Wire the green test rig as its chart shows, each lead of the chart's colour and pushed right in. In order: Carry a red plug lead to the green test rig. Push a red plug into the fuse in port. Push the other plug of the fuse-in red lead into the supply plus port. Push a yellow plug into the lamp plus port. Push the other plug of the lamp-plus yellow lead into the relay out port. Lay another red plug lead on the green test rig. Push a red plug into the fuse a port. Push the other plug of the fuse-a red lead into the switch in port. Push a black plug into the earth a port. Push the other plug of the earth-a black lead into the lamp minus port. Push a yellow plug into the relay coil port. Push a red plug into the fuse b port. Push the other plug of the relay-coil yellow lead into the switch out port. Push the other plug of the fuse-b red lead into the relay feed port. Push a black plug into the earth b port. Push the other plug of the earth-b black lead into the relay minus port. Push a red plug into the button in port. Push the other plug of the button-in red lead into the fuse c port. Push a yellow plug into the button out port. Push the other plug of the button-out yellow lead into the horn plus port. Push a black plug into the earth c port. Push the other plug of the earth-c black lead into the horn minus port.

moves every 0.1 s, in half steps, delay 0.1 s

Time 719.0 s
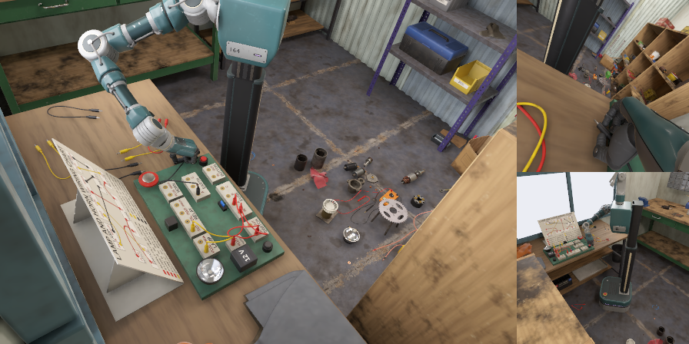C548 R469751485507600503592492538004t517533607i518561608m506543574r490540566l479539560e397676528

Rt500502497i500497497m500500498r500500498l500501498
Rt501506496i501495496m500500497r500500497l501500497
Ri501494497m500500497l501501497
Rt501506498i501494498m500500497r500500497l501501497
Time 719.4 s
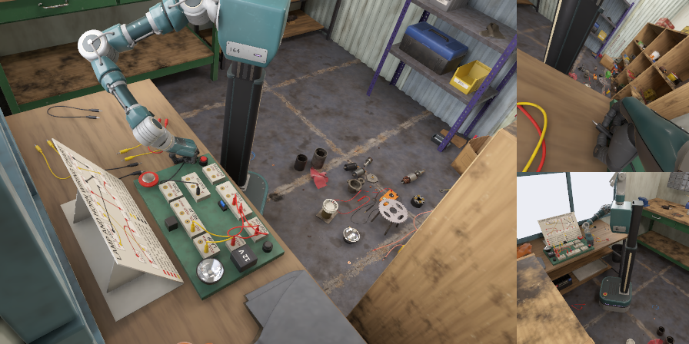C548 R469751485507600503592492538002t518533605i519558606m507543572r490540564l479539558e397676528

R503500501m500500497r500500497
Ri501494498m500500497l500500498
Rt500506498i501493498m500500497r500500497l500500498
Rm500500497l500500498
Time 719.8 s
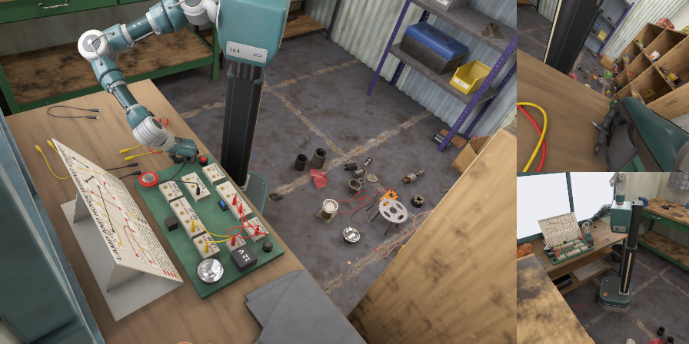C548 R469751485507600503592492538001t518535605i519557607m507544568r490540561l479540555e397676528

Ri501493497m500500497r500501497l500501498
hold
Rt500507497m500501498r500501498l500501498
hold
hold
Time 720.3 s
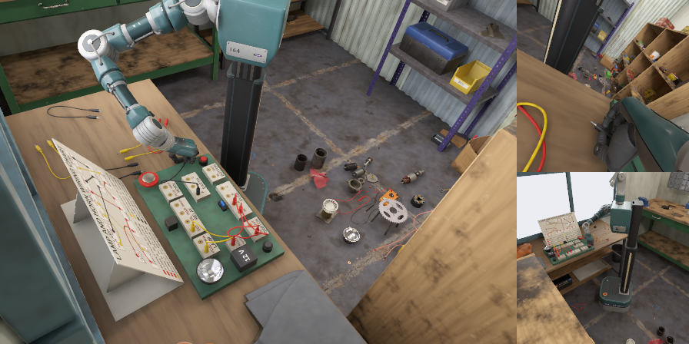C548 R469751485507600503592492538001t518535606i519557607m507544564r490541557l478541552e397676528

R501492504t500508497i502492496m500501499r500502499
R499480504
R498462505t501509496i502491495
R498448505
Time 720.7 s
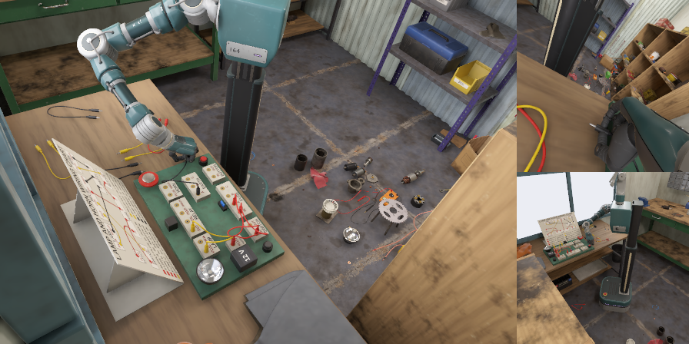C548 R469747485507600503592492538001t517535606i520556607m507545563r490543556l478541551e396674529

R501436504501500502500
R506430500
R515428495499502504500
R520430491498504507500
